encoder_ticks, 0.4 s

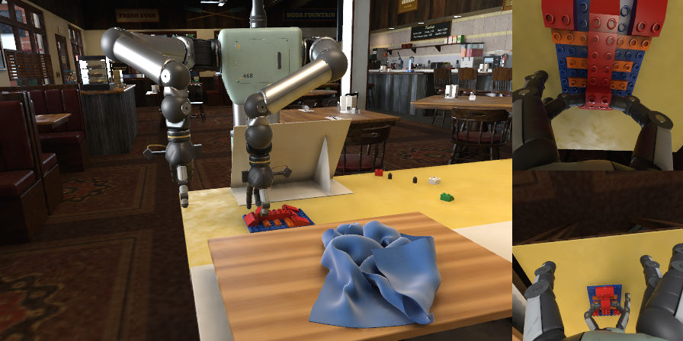R joints 99 44 -116 94 -70 5 -46, 549 -289 122, 0 0 -100, -100 -8 0, 126, tips 0 -76 145, 23 102 129, 0 73 147, -23 102 129. L joints 84 -6 -112 66 -68 2 -11, 520 -72 34, 0 0 -100, 100 8 0, 27, tips 0 23 126, 23 -79 144, 0 -21 128, -23 -78 145. Torso joints 744. Base. Camera 1564 -204 450, -96 11 -26, 12 99 -3
3175,2549,727,3115,1254,2105,1529,126,0,-76,145,23,102,129,0,73,147,-23,102,129,3001,1977,774,2804,1275,2076,1924,27,0,23,126,23,-79,144,0,-21,128,-23,-78,145,744,0,0,2048

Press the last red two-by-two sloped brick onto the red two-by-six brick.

3176,2551,728,3119,1253,2104,1531,126,0,-75,145,23,102,129,0,74,147,-23,102,129,3001,1978,775,2808,1273,2075,1927,31,0,26,126,23,-78,145,0,-24,128,-23,-79,145,745,0,0,2048
